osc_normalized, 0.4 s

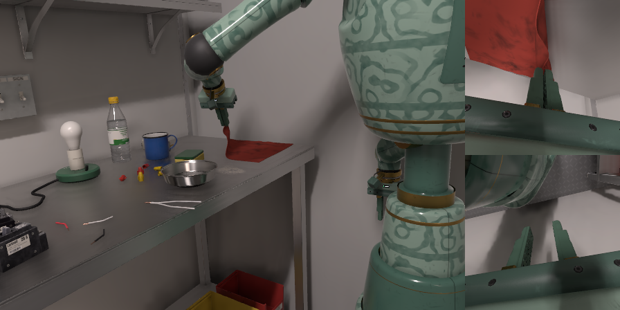R 210 -27 712, -1 0 -100, 71 71 -1, 30. L 454 423 1010, 44 -23 -87, 49 87 1, 2. Camera -807 570 1212, 96 -13 -24, -15 -99 -7

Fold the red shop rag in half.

[0.000, 0.000, 0.000, 0.000, 0.000, 0.000, 0.45, -0.134, -0.465, -0.128, 0.000, 0.000, 0.000, 0.99]
